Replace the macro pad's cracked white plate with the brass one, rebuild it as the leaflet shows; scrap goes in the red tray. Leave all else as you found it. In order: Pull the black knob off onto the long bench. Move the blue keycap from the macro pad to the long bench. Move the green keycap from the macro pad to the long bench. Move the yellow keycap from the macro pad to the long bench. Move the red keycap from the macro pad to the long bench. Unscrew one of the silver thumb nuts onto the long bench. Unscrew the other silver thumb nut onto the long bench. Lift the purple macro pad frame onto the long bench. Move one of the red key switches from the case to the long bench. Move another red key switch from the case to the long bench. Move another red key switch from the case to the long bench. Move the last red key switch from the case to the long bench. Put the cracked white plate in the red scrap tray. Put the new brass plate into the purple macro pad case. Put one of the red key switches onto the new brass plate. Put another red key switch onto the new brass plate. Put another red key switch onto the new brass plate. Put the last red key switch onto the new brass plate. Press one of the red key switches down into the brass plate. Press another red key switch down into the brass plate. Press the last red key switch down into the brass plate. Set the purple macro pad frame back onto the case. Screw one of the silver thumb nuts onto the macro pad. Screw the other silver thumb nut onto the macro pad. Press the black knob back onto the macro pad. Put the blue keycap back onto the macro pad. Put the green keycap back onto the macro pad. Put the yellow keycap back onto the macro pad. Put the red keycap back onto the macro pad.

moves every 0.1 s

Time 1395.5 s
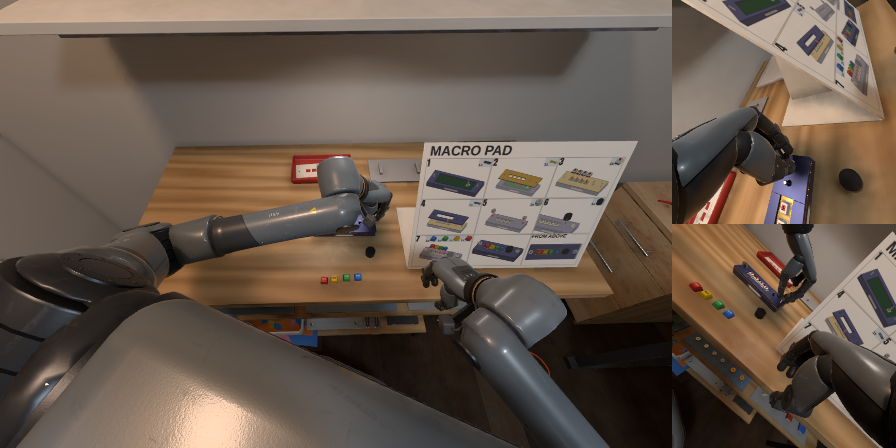C556 R554636304500600501478499597031t517523623i526571625m506571625r487540567e598605203 L525636350496600499422496438006t516466624i524442625m506443625r487458557e420600307 E522556

L500500500
hold
L500500500
L500500499
hold
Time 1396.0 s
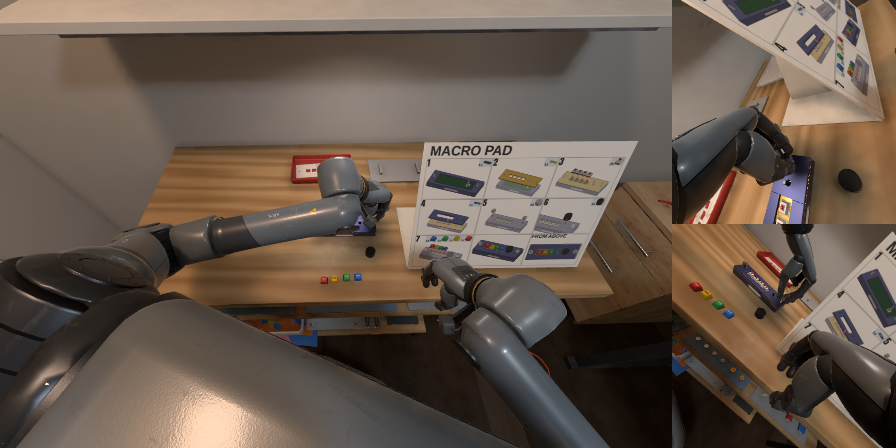C556 R554636304500600501478499597031t517523623i526571625m506571625r487540567e598605203 L525636350496600499422496438006t516466624i524442625m506443625r487458557e420600307 E522556

L500500499
L500501499
hold
L500502500
Lt502493498i500505498r500499499
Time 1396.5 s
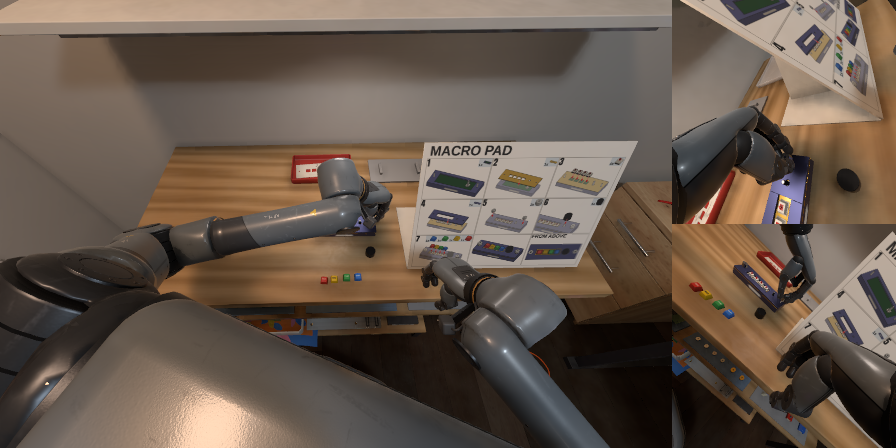C556 R554636304500600501478499597031t517523623i526571625m506571625r487540567e598605203 L525637350496600499422496438003t516464623i524443625m506444624r487458557e420600307 E522556

L500502500
L500502500
L500502500t501495499i500503499m500502500
L500502499r500500501
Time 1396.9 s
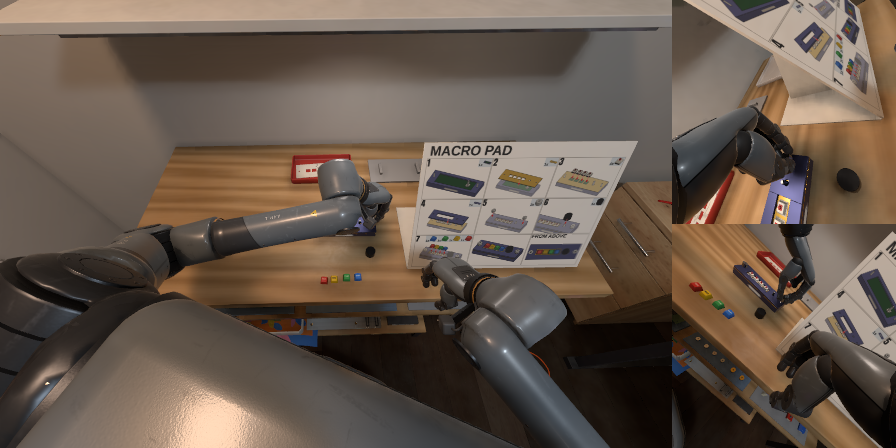C556 R554636303500600501478499597031t517523623i526571625m506571625r487540567e598605203 L525638350496600499422496438003t517464623i524443624m506445624r486457556e421600306 E522556

hold
L500501499m500502499
L500501499m500503498
L500501499t500493498i500504498m500504498
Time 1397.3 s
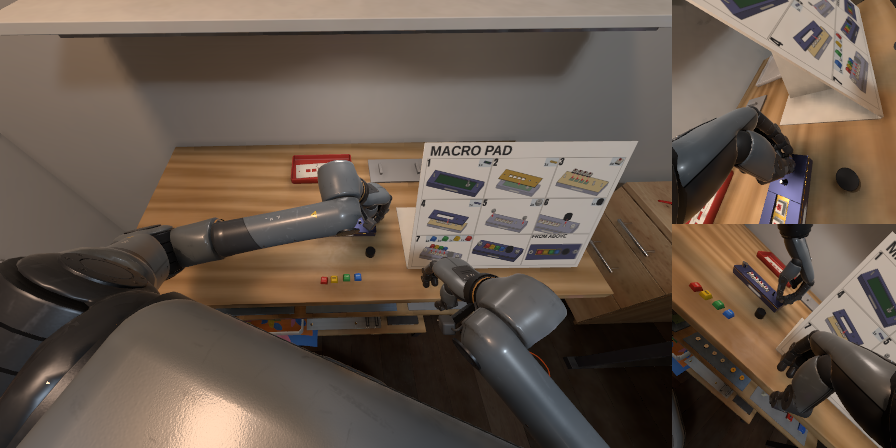C556 R554636303500600501478499597031t517523623i526571625m506571625r487540567e598605203 L525638350496600499422496438004t517464623i524443624m506444625r486457557e420600306 E522556

L500499500i500505498
L500499500
hold
Lr500500499
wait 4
L500500499
L500501499500504500500
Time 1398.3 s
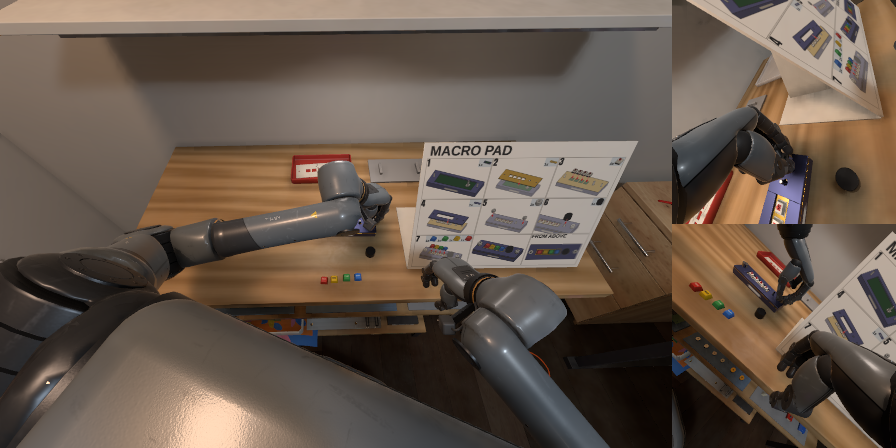C556 R554636303500600501478499597031t517523623i526571625m506571625r487540567e598605203 L525638350496600499422496438003t517464623i524443624m506445625r486457556e420600306 E522556

L500501500500509500500i500504499
L499501500500515500500
L499501500500521500500
L500501500500523500500t501494498
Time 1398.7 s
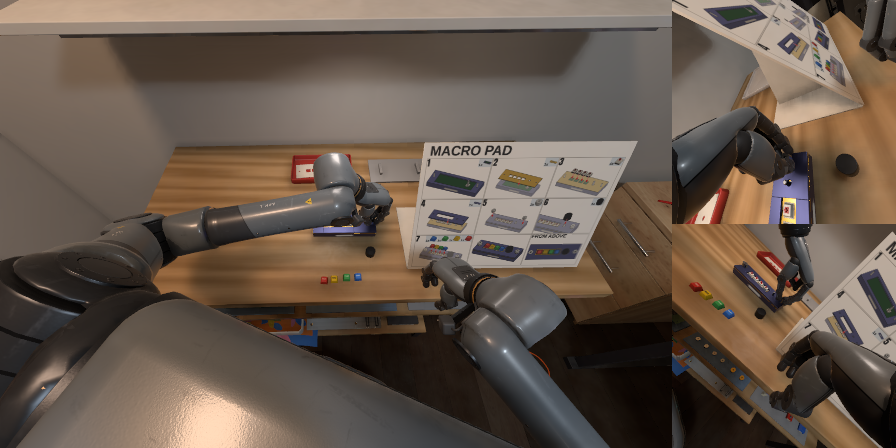C556 R554636304500600501478499597031t517523623i526571625m506571625r487540567e598605203 L525639350495600500408496460003t517464623i524443624m506445625r486457556e418596309 E522556

L499501500499523500500
L499501500499523500500
L499501500500523500500
L499500500500523500500
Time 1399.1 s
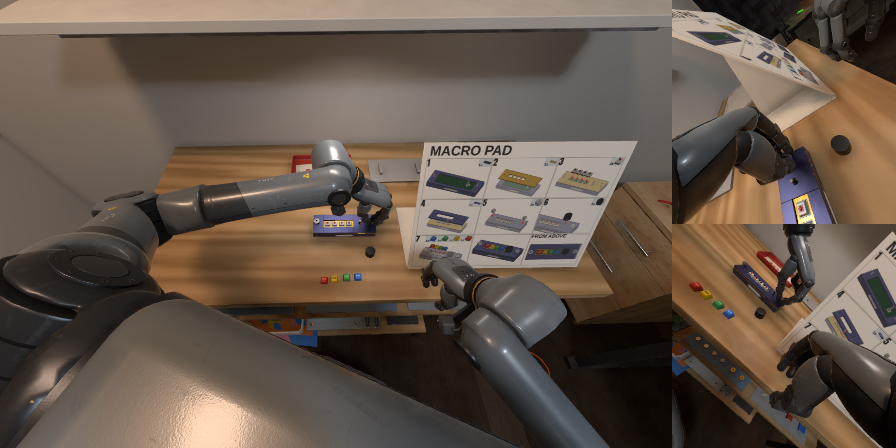C556 R554636304500600501478499597031t517523623i526571625m506571625r487540567e598605203 L524639349496600502401496489003t517464623i524443624m506445624r486457556e417589315 E522556

L500500500500524500500
L500500500500524500500
L500500500499523500500
L500501500499523500500
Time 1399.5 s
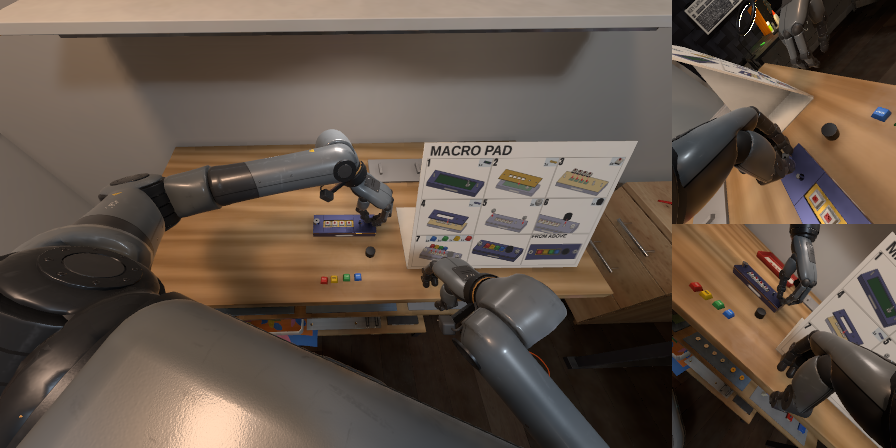C556 R554636304500600501478499597031t517523623i526571625m506571625r487540567e598605203 L523639349497600503404496528003t517464623i524443624m506445624r486457556e421584321 E522556

L500500500500524500500
L499500500500524500500
L500500501500523500500
L500500501500523500500
